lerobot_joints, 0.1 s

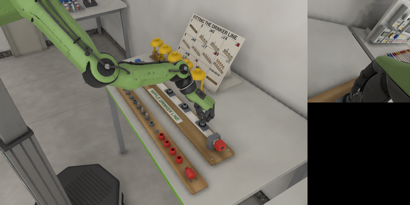R joints 7 36 62 -61 75, 421 -560 117, -1 0 -100, 22 -97 0, 3, tips 15 37 125, 24 55 125, 6 55 126, -10 43 56. Torso joints 937. Base. Camera -214 -915 786, 55 54 -63, 66 -75 -7
{"j1.pos": 7.1, "j2.pos": 35.9, "j3.pos": 62.3, "j4.pos": -60.6, "j5.pos": 75.3, "grip.pos": 3, "thumb_x.pos": 15.2, "thumb_y.pos": 36.9, "thumb_z.pos": 124.6, "index_x.pos": 23.6, "index_y.pos": 54.7, "index_z.pos": 125.2, "middle_x.pos": 5.9, "middle_y.pos": 54.9, "middle_z.pos": 126.2, "ring_x.pos": -10.1, "ring_y.pos": 43.1, "ring_z.pos": 55.7, "t1.pos": 936.7, "forward.pos": 0.0, "left.pos": 0.0, "turn_left.pos": 0.0}

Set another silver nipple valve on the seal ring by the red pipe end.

{"j1.pos": 7.2, "j2.pos": 35.8, "j3.pos": 61.5, "j4.pos": -59.6, "j5.pos": 74.9, "grip.pos": 0, "thumb_x.pos": 13.7, "thumb_y.pos": 46.0, "thumb_z.pos": 121.6, "index_x.pos": 22.8, "index_y.pos": 51.6, "index_z.pos": 124.2, "middle_x.pos": 5.9, "middle_y.pos": 47.5, "middle_z.pos": 123.0, "ring_x.pos": -10.1, "ring_y.pos": 43.1, "ring_z.pos": 55.6, "t1.pos": 936.7, "forward.pos": 0.0, "left.pos": 0.0, "turn_left.pos": 0.0}
